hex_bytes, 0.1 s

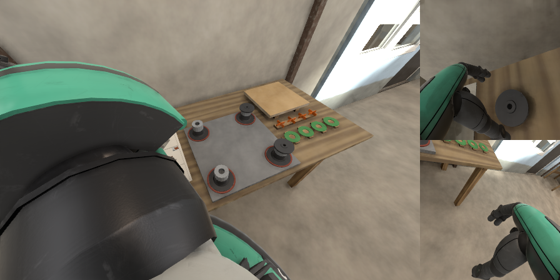R 504 372 -113, 0 100 1, 46 -1 89, 84, tips 15 -3 124, 24 96 125, 6 96 125, -10 40 66, -22 39 59. L -520 504 444, 0 100 0, 75 0 66, 96, tips 15 12 123, 24 -106 124, 7 -106 125, -10 -41 66, -22 -40 59. Base. Head 52 48. Camera 589, -4 76 64, 100 5 0

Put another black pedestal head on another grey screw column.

8008008008008008001E38008008008008008008008008008008008008008008008007FE824800800800000800800800800800800800800800800800800800800800800800800800800
